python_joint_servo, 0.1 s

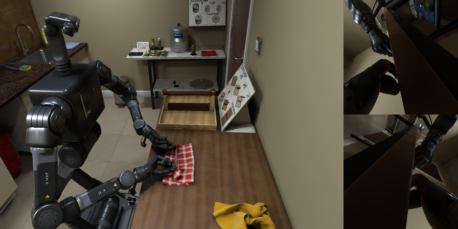R joints 0 36 -40 111 -27 -3 -28, 432 -83 42, 98 7 -16, -7 100 6, 0, tips 16 42 123, 24 55 125, 6 54 125, -10 43 56, -22 42 51. L joints 18 45 -68 113 -70 -29 25, 419 78 41, 99 1 -16, -2 100 -7, 0, tips 16 -41 123, 23 -55 125, 7 -55 125, -10 -43 56, -22 -42 51. Torso joints 332. Base. Camera 545 -855 833, -11 84 -54, 99 11 -4
right.servo_j([0.008, 0.624, -0.691, 1.939, -0.469, -0.054, -0.495])
right.gripper.move(0.000)
right.move_thumb(0.016, 0.042, 0.123)
right.move_index(0.024, 0.055, 0.125)
right.move_middle(0.006, 0.054, 0.125)
right.move_ring(-0.010, 0.043, 0.056)
right.move_little(-0.022, 0.042, 0.051)
left.servo_j([0.308, 0.780, -1.190, 1.978, -1.216, -0.505, 0.428])
left.gripper.move(0.000)
left.move_thumb(0.016, -0.041, 0.123)
left.move_index(0.023, -0.055, 0.125)
left.move_middle(0.007, -0.055, 0.125)
left.move_ring(-0.010, -0.043, 0.056)
left.move_little(-0.022, -0.042, 0.051)
torso.move(0.332)
base.move(0.000, 0.000, 0.000)

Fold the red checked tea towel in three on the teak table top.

right.servo_j([-0.033, 0.591, -0.655, 1.929, -0.496, -0.025, -0.517])
right.move_thumb(0.017, 0.053, 0.118)
right.move_index(0.022, 0.047, 0.122)
right.move_middle(0.006, 0.048, 0.121)
right.move_little(-0.021, 0.041, 0.051)
left.servo_j([0.289, 0.776, -1.186, 1.971, -1.270, -0.510, 0.456])
left.move_thumb(0.017, -0.054, 0.118)
left.move_index(0.022, -0.048, 0.122)
left.move_middle(0.006, -0.048, 0.122)
left.move_ring(-0.010, -0.044, 0.056)
